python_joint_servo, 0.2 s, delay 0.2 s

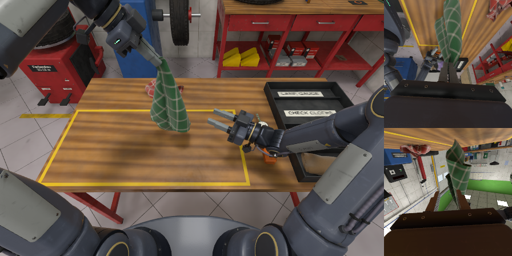R joints 11 30 -3 125 98 71 17, 457 -76 154, 47 88 3, -88 47 0, 40. L joints -7 17 12 67 8 87 108, 476 94 356, 10 -56 -82, 99 3 10, 2. Torso joints 430. Base. Head 0 52. Camera 48 0 617, 61 0 -79, 0 -100 0
right.servo_j([0.190, 0.520, -0.061, 2.185, 1.703, 1.239, 0.289])
right.gripper.move(0.040)
left.servo_j([-0.130, 0.294, 0.213, 1.161, 0.143, 1.510, 1.887])
left.gripper.move(0.002)
torso.move(0.430)
base.move(0.000, 0.000, 0.000)
head.move(0.001, 0.909)

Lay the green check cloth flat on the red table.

right.servo_j([0.172, 0.605, -0.045, 2.025, 1.603, 1.262, 0.404])
left.servo_j([-0.130, 0.294, 0.213, 1.161, 0.143, 1.510, 1.886])
left.gripper.move(0.000)
